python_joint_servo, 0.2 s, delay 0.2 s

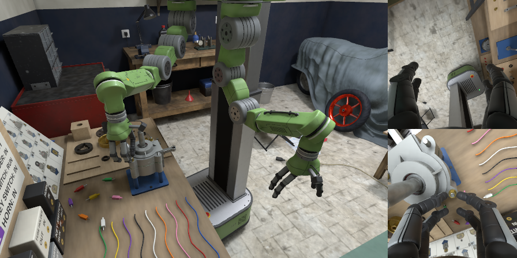R joints -39 59 3 40 135 127 121, 557 189 161, -1 0 -100, 60 80 -1, 16, tips 18 -16 146, 18 16 147, -18 16 146, -18 -16 146. L joints 85 -15 47 80 59 -146 122, 114 573 70, 0 0 -100, 85 -53 0, 126, tips 18 74 147, 18 -74 147, -18 -74 147, -18 74 147. Torso joints 719. Base. Camera 693 832 645, -47 -71 -52, -83 55 -1
right.servo_j([-0.677, 1.024, 0.048, 0.699, 2.357, 2.223, 2.108])
right.gripper.move(0.016)
right.move_thumb(0.018, -0.016, 0.146)
right.move_index(0.018, 0.016, 0.147)
right.move_middle(-0.018, 0.016, 0.146)
right.move_ring(-0.018, -0.016, 0.146)
left.servo_j([1.485, -0.257, 0.825, 1.392, 1.032, -2.556, 2.133])
left.gripper.move(0.126)
left.move_thumb(0.018, 0.074, 0.147)
left.move_index(0.018, -0.074, 0.147)
left.move_middle(-0.018, -0.074, 0.147)
left.move_ring(-0.018, 0.074, 0.147)
torso.move(0.719)
base.move(0.000, 0.000, 0.000)

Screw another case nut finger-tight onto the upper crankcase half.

right.servo_j([-0.679, 1.005, 0.096, 0.721, 2.303, 2.302, 2.058])
right.gripper.move(0.022)
right.move_thumb(0.018, -0.020, 0.147)
right.move_index(0.018, 0.019, 0.147)
right.move_middle(-0.018, 0.019, 0.147)
right.move_ring(-0.018, -0.019, 0.147)
left.servo_j([1.486, -0.259, 0.827, 1.393, 1.033, -2.557, 2.133])
